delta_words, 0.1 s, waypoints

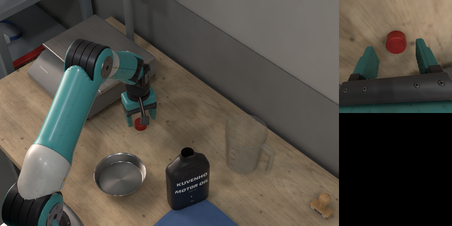R -116 1271 1101, 0 100 0, -92 -1 -39, 66. Camera 1317, -1 75 66, 100 2 0

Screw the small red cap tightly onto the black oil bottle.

R left 1 down 10
